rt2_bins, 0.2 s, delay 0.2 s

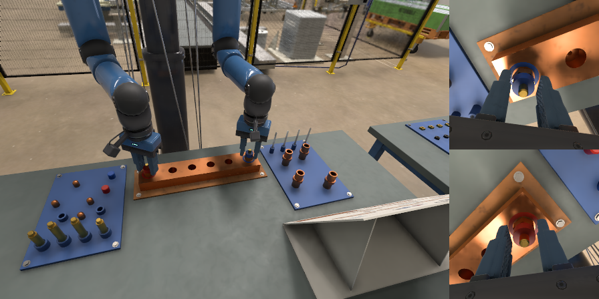R 413 -93 59, 0 0 -100, -52 -85 1, 34. L 409 226 60, 0 0 -100, -52 -86 0, 34. Base. Camera 912 -15 539, -72 22 -65, 25 97 5

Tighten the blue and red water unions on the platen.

0 128 128 128 128 128 128 163 128 128 128 128 128 129 163 128 128 128
